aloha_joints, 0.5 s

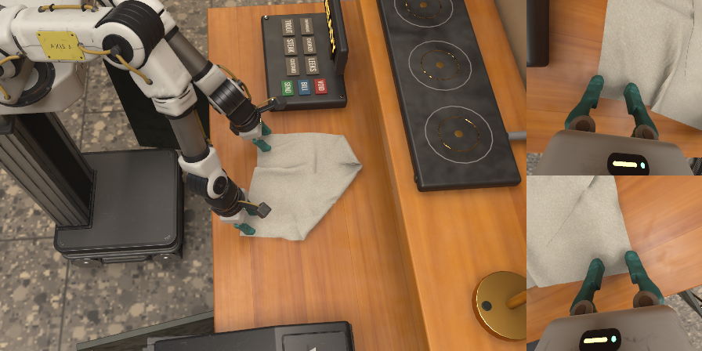R joints 12 68 -20 95 110 21 70, 488 -398 925, 41 -9 -91, -22 -97 0, 30. L joints -49 88 -15 44 -6 31 51, 535 -188 925, 42 -3 -91, -8 -100 0, 30. Torso joints 850. Camera 492 -832 2013, 3 45 -89, 100 -7 0
[-0.851, 1.535, -0.258, 0.761, -0.107, 0.540, 0.890, 0.42, 0.212, 1.182, -0.356, 1.656, 1.921, 0.374, 1.226, 0.42, 0.850]

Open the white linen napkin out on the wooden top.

[-0.847, 1.604, -0.268, 0.668, -0.106, 0.565, 0.911, 0.31, 0.219, 1.229, -0.347, 1.614, 1.938, 0.370, 1.218, 0.30, 0.850]
